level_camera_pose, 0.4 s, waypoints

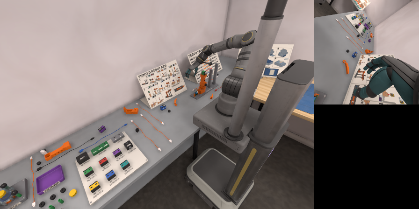R 210 568 1044, -14 98 13, -92 -8 -38, 51, tips 12 7 105, 20 71 106, 5 71 105. Base. Camera 785, -7 62 78, 99 11 0
R552642511486598513408492462051t500500500i500500500m500500500 B500500500

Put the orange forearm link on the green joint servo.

R523655485484599499401484504052
